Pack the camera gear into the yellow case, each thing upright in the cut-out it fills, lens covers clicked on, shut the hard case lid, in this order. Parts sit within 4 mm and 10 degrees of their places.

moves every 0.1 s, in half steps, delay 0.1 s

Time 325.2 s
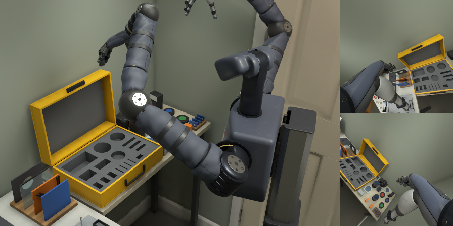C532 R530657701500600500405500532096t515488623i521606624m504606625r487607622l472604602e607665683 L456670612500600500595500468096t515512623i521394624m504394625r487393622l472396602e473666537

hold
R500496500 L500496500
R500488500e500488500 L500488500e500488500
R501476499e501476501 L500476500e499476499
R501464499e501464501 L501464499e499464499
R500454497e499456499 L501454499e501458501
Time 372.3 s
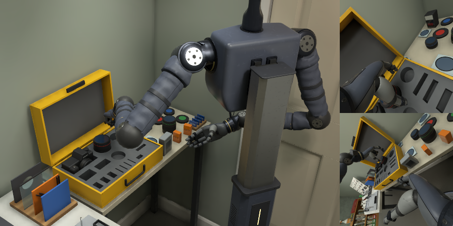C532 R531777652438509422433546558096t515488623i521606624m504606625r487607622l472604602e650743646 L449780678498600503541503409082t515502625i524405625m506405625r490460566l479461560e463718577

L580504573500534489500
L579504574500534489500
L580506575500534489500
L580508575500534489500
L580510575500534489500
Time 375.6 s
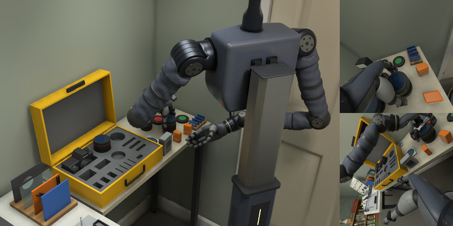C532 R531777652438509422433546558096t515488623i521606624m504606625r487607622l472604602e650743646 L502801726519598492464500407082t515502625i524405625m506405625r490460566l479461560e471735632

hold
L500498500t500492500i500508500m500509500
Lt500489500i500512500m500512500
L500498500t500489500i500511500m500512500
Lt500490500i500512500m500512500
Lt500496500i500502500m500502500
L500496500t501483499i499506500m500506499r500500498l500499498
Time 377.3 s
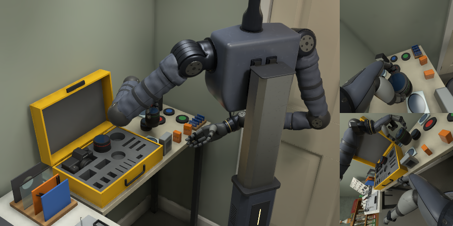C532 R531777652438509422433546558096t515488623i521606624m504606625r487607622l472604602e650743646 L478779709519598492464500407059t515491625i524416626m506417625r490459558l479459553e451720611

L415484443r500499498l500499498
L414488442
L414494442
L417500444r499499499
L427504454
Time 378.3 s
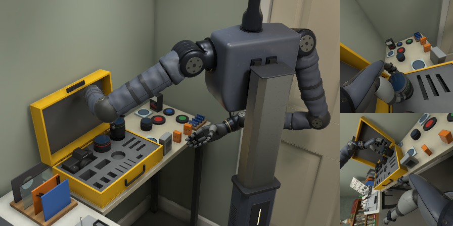C532 R531777652438509422433546558096t515488623i521606624m504606625r487607622l472604602e650743646 L443779687519598492464500407059t515491625i524416626m506417625r490457556l478458551e445707598

hold
hold
L501498499
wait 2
L500498500
L500502500
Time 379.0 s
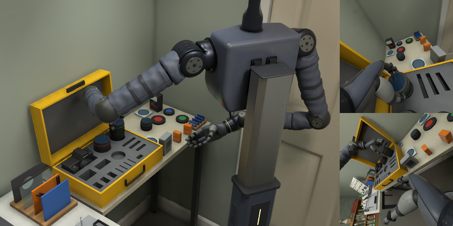C532 R531777652438509422433546558096t515488623i521606624m504606625r487607622l472604602e650743646 L443780686519598492464500407059t515491625i524416626m506417625r490457556l478458551e445708598

L503506500501500499500
L501508499
L500508500
L500508500
L501508501
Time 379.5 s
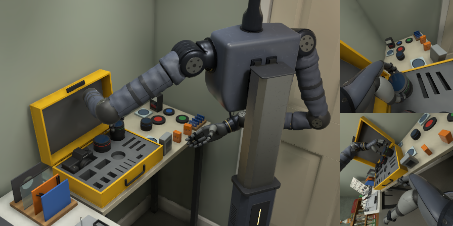C532 R531777652438509422433546558096t515488623i521606624m504606625r487607622l472604602e650743646 L443783686520598493464500407059t515491625i524416626m506417625r490457556l478458551e446710598

L500510500
L500508500
L501508499
L501508499
L501510499
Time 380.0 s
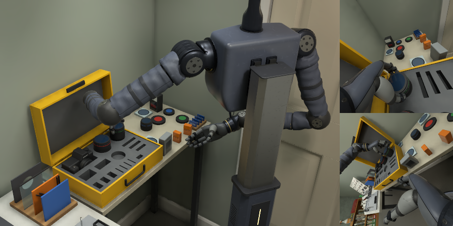C532 R531777652438509422433546558096t515488623i521606624m504606625r487607622l472604602e650743646 L443786686520598493464500407059t515491625i524416626m506417625r490457556l478458551e447712599

L500508500
L500508500
L500508500
L501508501
L500508500
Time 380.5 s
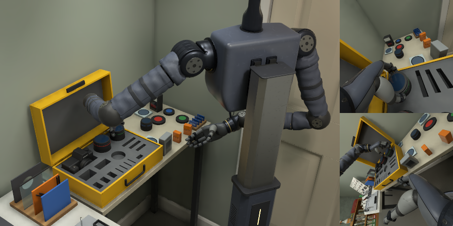C532 R531777652438509422433546558096t515488623i521606624m504606625r487607622l472604602e650743646 L443788686520598493464500407059t515491625i524416626m506417625r490457556l478458551e448713600

L500510500
L501508499
L503506500
L500504500
hold
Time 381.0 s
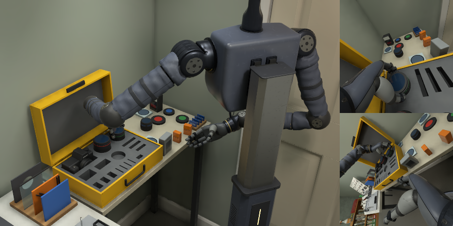C532 R531777652438509422433546558096t515488623i521606624m504606625r487607622l472604602e650743646 L443791686520598493464500407059t515491625i524416626m506417625r490457556l478458551e449715601

Lt501467494m500517496r500499500
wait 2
Lt500480498i499511499m500510498
Lt500497500i500502500m500502500
Lt500501500i500499500m500499500
L500498500t500502500i500497500m500498500
Lt500503500i500496500m500497500
L500494500t500506500i500494500m500494500r500501501l500501501
L504480501t500507500i500494500m500493500r500502504
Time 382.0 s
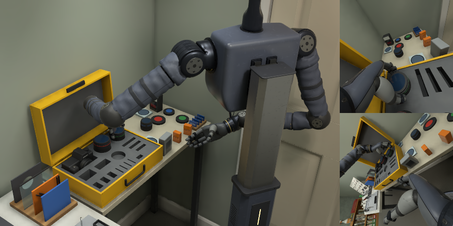C532 R531777652438509422433546558096t515488623i521606624m504606625r487607622l472604602e650743646 L443791686520598493464500407067t515495625i524412626m506413625r490457556l478458551e449715601

L511466506501504501500t500504500l500501504
L538464524504512507500r500501507l501503505
L563470544507518513500r500501505l501501506
L573482563511522517500r500500504
L566492575514526517500r500500502l500499503
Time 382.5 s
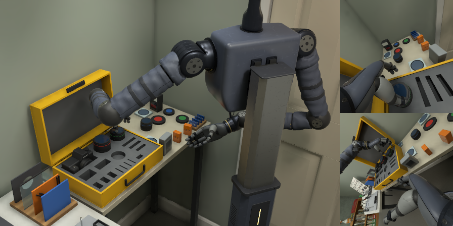C532 R531777652438509422433546558096t515488623i521606624m504606625r487607622l472604602e650743646 L452784693512599495455501411078t515500625i524407626m506407625r490459563l478461557e448714603

L556502582513526516500i499500500r500500502l500500502
L549508584513526516500
L548516585514526517500
L546522584513526518500
L546530581511524517500t500499500
